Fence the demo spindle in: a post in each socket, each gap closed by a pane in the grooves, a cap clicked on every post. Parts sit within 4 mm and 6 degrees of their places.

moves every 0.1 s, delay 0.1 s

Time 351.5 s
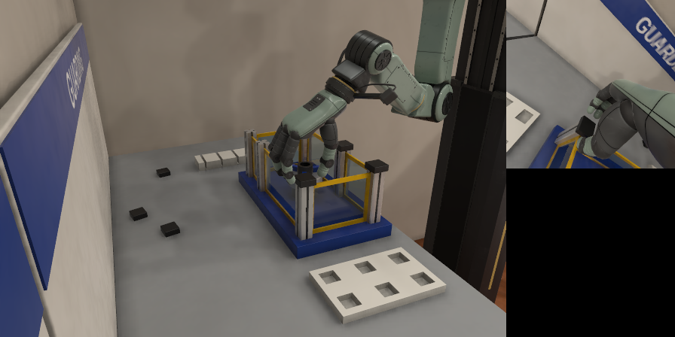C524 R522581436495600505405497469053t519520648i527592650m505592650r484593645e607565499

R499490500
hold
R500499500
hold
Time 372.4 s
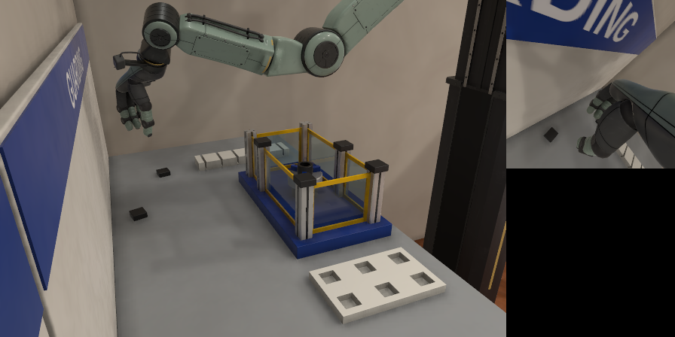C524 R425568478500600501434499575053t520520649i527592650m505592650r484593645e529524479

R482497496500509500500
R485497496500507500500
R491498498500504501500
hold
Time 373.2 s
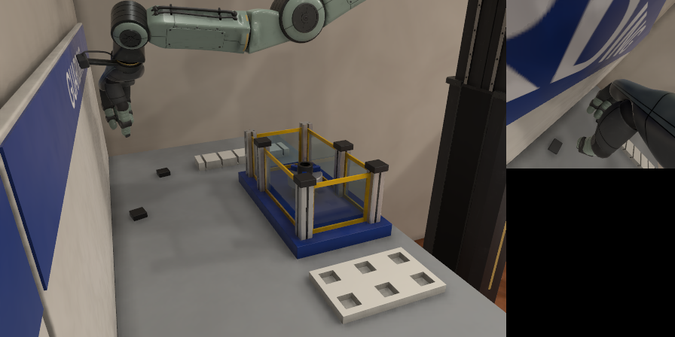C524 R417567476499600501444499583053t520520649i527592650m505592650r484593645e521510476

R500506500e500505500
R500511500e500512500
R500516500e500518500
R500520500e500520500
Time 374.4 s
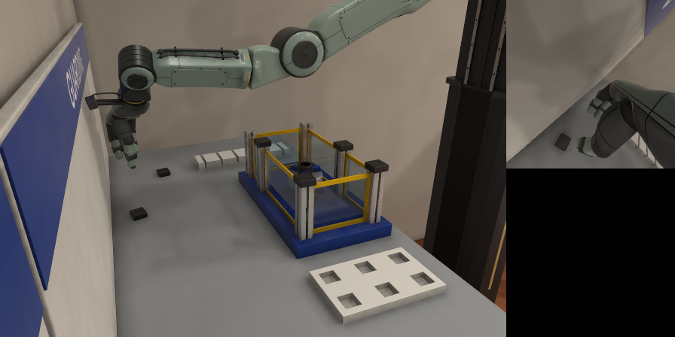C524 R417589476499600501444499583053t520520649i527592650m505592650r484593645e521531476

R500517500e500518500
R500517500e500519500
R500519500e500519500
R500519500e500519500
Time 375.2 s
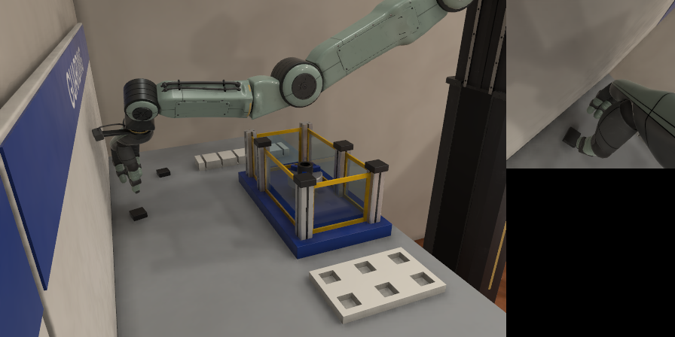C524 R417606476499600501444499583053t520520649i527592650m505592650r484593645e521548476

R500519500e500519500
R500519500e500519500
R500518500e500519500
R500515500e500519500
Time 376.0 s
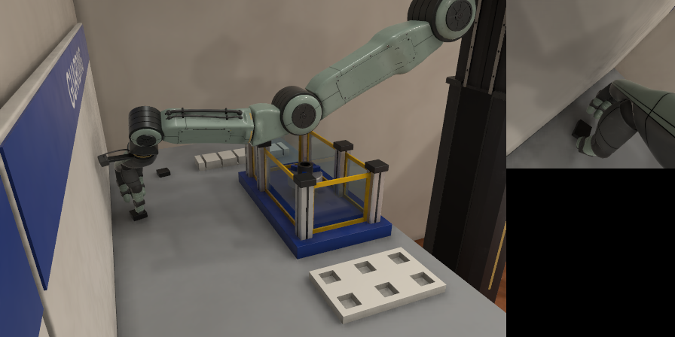C524 R417618476499600501444499583053t520520649i527592650m505592650r484593645e521562476

hold
hold
R501504500
R502508500500501500500
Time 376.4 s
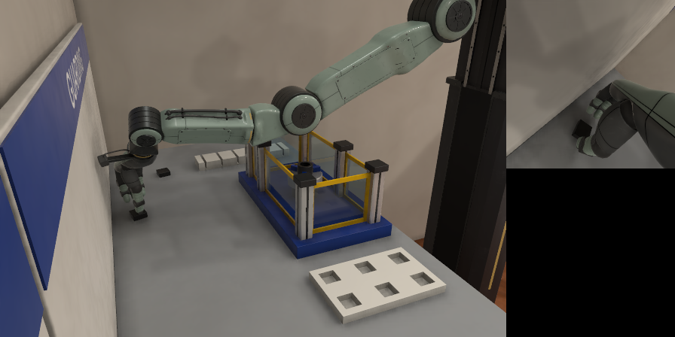C524 R417619476499600501444499583053t520520649i527592650m505592650r484593645e521562476

R502510500
R501510500500501500500
R501510500
R500507500
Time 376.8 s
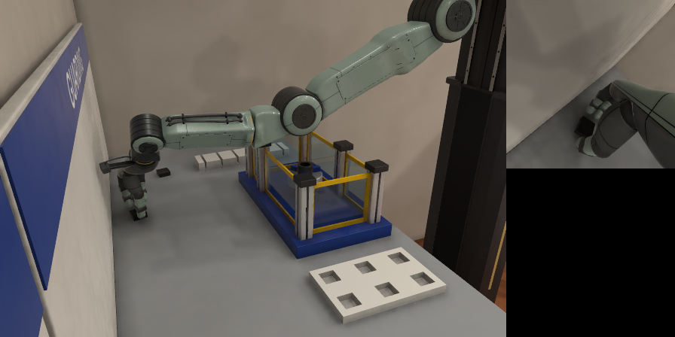C524 R418623476500600501445499584053t520520649i527592650m505592650r484593645e521562476

R500505500
R500503500
R500502500
R500502500
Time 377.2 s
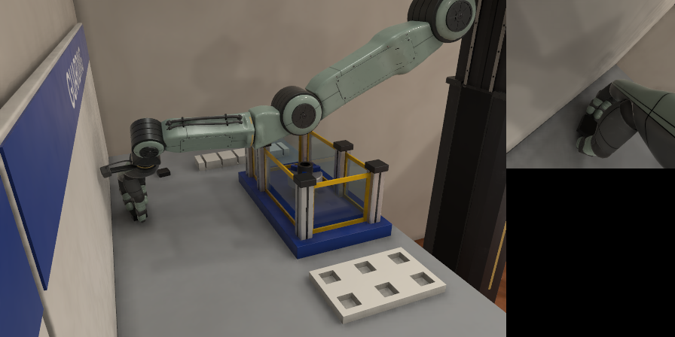C524 R418625476500600501445499584053t520520649i527592650m505592650r484593645e521561476

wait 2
Rt500502500i500497500m500498500r500498500
Rt500505500i500494500m500495500r500495500
hold
Rt500505500i500494500m500495500r500495500
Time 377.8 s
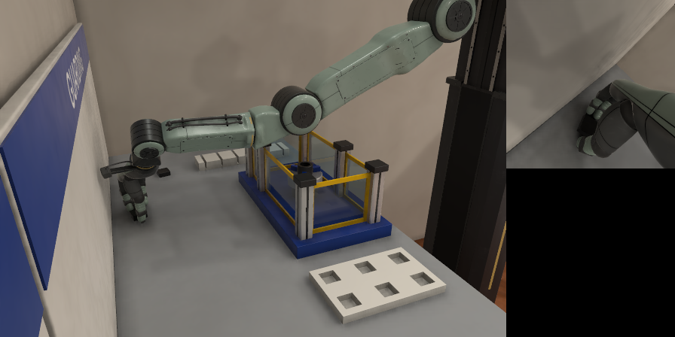C524 R418625476500600501445499584047t520523649i527588650m505589650r484590645e521561476

Rt500504500i500494500m500495500r500495500
Rt500504500i500494500m500495500r500495500
Rt500504500i500494500m500495500r500495500
Rt500504500i500494500m500495500r500495500
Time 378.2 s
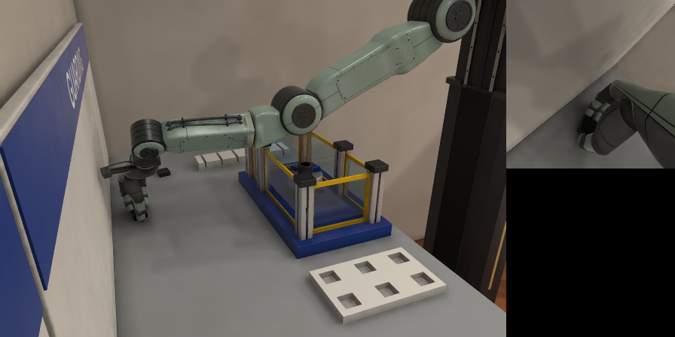C524 R418625476500600501445499584036t520527649i527581650m505583650r484583645e521561476

Rt500499500i500499500m500495500r500495500
Rt500505499i500496499m500499500r500494500
Rt501513497i500493498m500499499r500495500
Rt501522495i500489497m500497498
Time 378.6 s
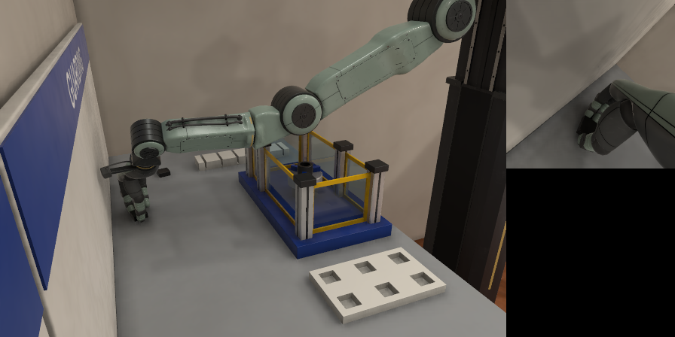C524 R418625476500600501445499584034t520526649i527579650m505580650r484578645e521561476

Rt502522495i499488497m500495498
Rt502521495i499486496m500493498r500499500
Rr500499500
hold
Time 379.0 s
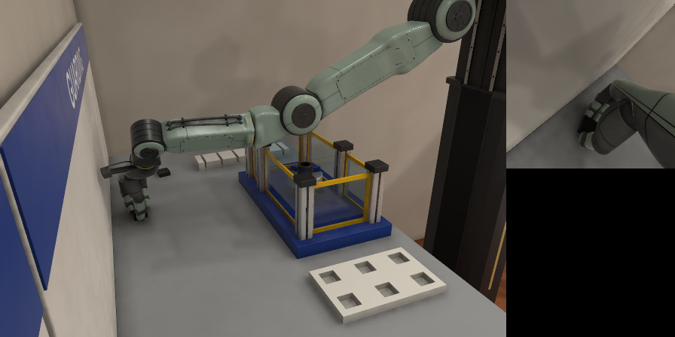C524 R418625476500600501445499584032t519529648i527579650m505581650r484574645e521561476

hold
R500499500
R500495500e500496500
R500489500e500489500
R500484500e500483500
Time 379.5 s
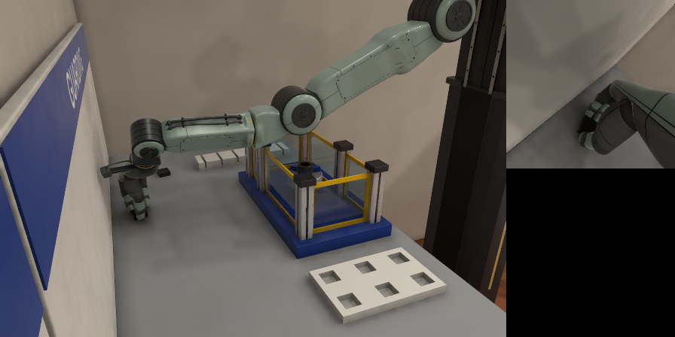C524 R418624476500600501445499584032t519529649i527579650m505581650r484574645e521559476

R500479501e500481500
R500475500e501481500
R500476500e501481500
R501479500e500481500
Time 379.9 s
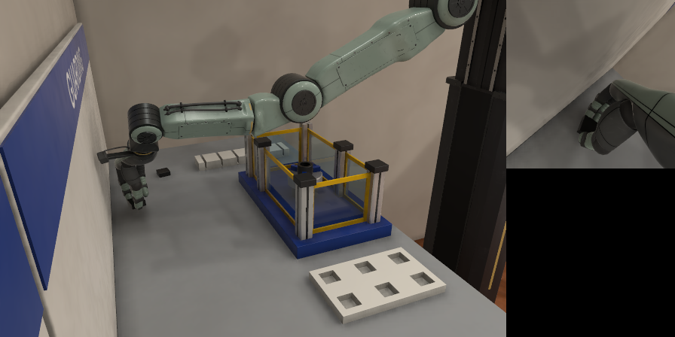C524 R418614476499600501445499584032t519529649i527579650m505581650r484574645e521551476

R501481500e500480500
R500481500e500479500
R500479500e500480500
R500480500e500480500
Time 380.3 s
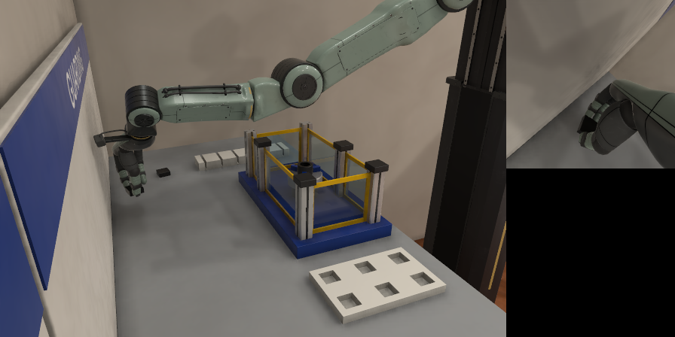C524 R418605476499600501445499584032t519529649i527579650m505581650r484574645e521542476

R500481500e500480500
R500481500e500480500
R500480500e500480500
R500480500e500480500
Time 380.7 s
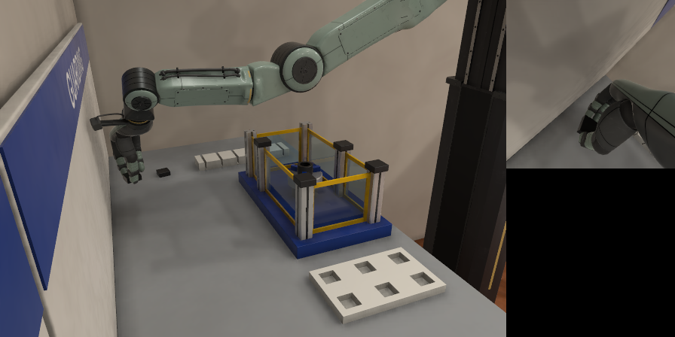C524 R418596476499600501445499584032t519529649i527579650m505581650r484574645e521533476

R500480500e500481500
R500481500e500481500
R500482500e500481500
R500482500e500481500
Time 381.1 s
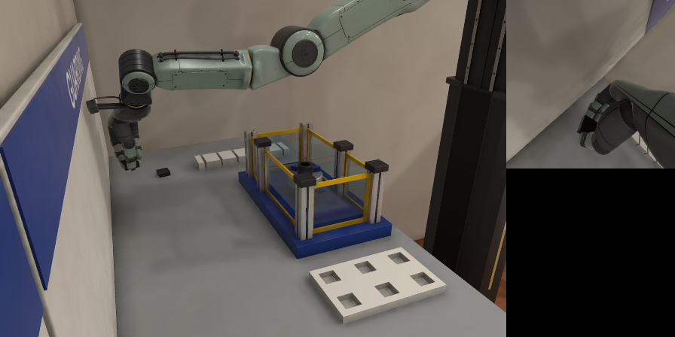C524 R418587476500600501445499584032t519529649i527579650m505581650r484574645e521524476

R500481500e500481500
R501481500e500481500
R501483500e500480500
R500487500e500480500
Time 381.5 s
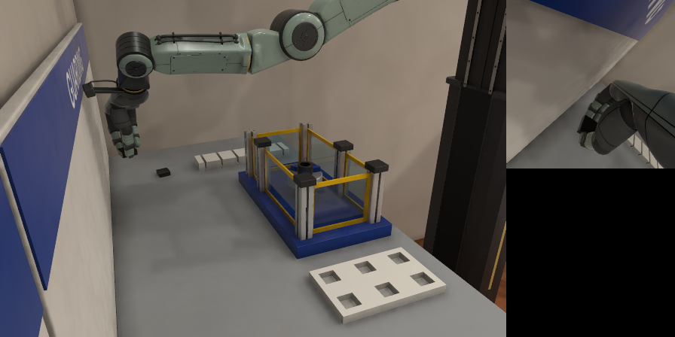C524 R418579476500600501445499584032t519529649i527579650m505581650r484574645e521516476

R500493500e499488500
hold
hold
hold
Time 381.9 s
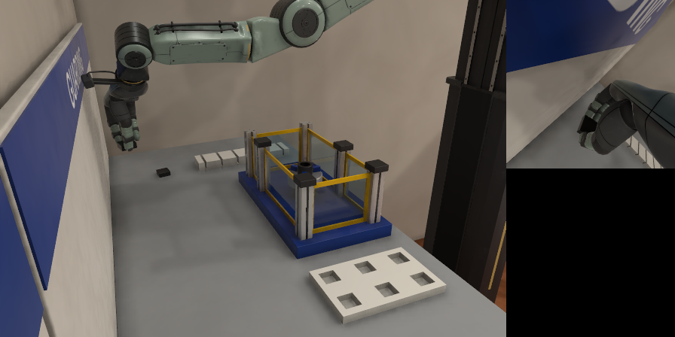C524 R418577476500600501445499584032t519529649i527579650m505581650r484574645e521513476

hold
R506499504500499500500
R512499508500497500500
R517500510500496500500
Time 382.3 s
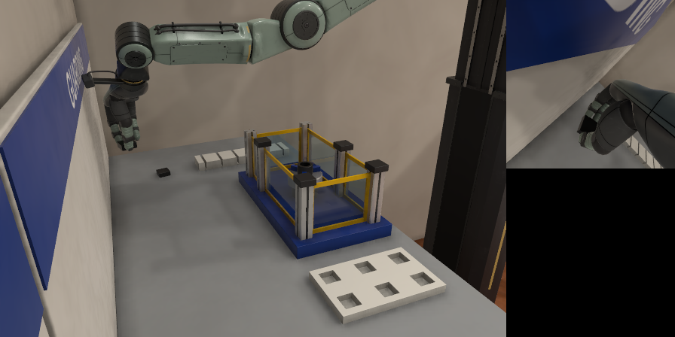C524 R419576477500600501444499583032t519529649i527579650m505581650r484574645e522515476

R520498511500496500500
R522499512500496500500
R524499513500494500500
R527499515500493499500
